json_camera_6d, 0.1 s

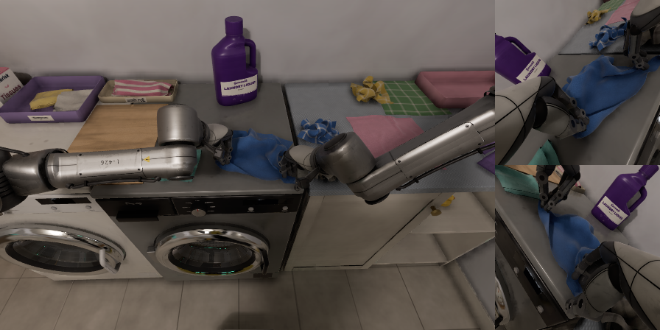R 125 42 673, -1 63 77, -43 -70 57, 34, tips 15 26 134, 25 76 135, 6 76 135, -11 77 132. L -69 -15 684, 2 64 77, -44 70 -57, 0, tips 18 -47 135, 27 -53 135, 7 -51 136, -11 -52 132. Base. Head 0 49. Camera 553, 0 -66 -75
{"right": {"position": [0.125, 0.042, 0.673], "rotation": [-0.902, 0.328, -0.281, -0.431, -0.700, 0.569], "gripper": 0.034, "thumb": [0.015, 0.026, 0.134], "index": [0.025, 0.076, 0.135], "middle": [0.006, 0.076, 0.135], "ring": [-0.011, 0.077, 0.132]}, "left": {"position": [-0.069, -0.015, 0.684], "rotation": [0.897, 0.329, -0.296, -0.442, 0.696, -0.565], "gripper": 0.000, "thumb": [0.018, -0.047, 0.135], "index": [0.027, -0.053, 0.135], "middle": [0.007, -0.051, 0.136], "ring": [-0.011, -0.052, 0.132]}, "base": [0.000, 0.000, 0.000], "head": [0.000, 0.851]}

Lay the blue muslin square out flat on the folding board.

{"right": {"position": [0.125, 0.045, 0.676], "rotation": [-0.902, 0.328, -0.281, -0.432, -0.700, 0.569], "gripper": 0.035, "thumb": [0.014, 0.026, 0.134], "index": [0.025, 0.076, 0.135], "middle": [0.007, 0.077, 0.135], "ring": [-0.011, 0.077, 0.132]}, "left": {"position": [-0.069, -0.015, 0.684], "rotation": [0.897, 0.329, -0.296, -0.442, 0.696, -0.565], "gripper": 0.000, "thumb": [0.020, -0.067, 0.126], "index": [0.022, -0.041, 0.130], "middle": [0.006, -0.045, 0.132], "ring": [-0.011, -0.052, 0.132]}, "base": [0.000, 0.000, 0.000], "head": [0.001, 0.852]}
